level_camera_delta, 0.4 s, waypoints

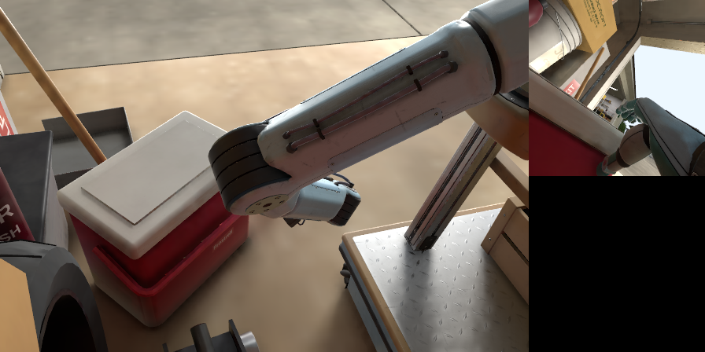R -17 678 775, -71 47 53, -38 -88 28, 91, tips 15 -7 125, 21 100 125, 4 100 125, -13 101 122, -28 100 104. Camera 988, 3 69 73, 100 -4 0

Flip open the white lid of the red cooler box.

R485500511500500500499t500501500i500500499m500500500r500501500l500501500
